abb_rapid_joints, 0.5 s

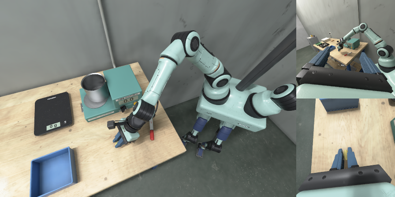R joints 55 23 39 90 113 -35 54, 455 -512 43, 45 -36 -82, -63 -78 0, 16. L joints -16 -3 -23 98 64 94 53, 299 107 366, -2 -100 -7, -93 4 -37, 94. Torso joints 307. Camera 578 -342 663, -53 -18 -83, -38 93 4
T_ROB_R: MoveAbsJ [55.2,23.0,38.6,90.4,112.9,-34.5,54.1], vmax, fine, tool0;
T_ROB_R: g_MoveTo 15.9;
T_ROB_L: MoveAbsJ [-15.6,-3.1,-22.6,98.5,64.0,94.4,53.2], vmax, fine, tool0;
T_ROB_L: g_MoveTo 94.0;
Set_torso [306.7];

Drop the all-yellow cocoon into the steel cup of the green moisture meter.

T_ROB_R: MoveAbsJ [60.6,14.5,43.1,80.9,129.4,-47.4,43.4], vmax, fine, tool0;
T_ROB_R: g_MoveTo 11.4;
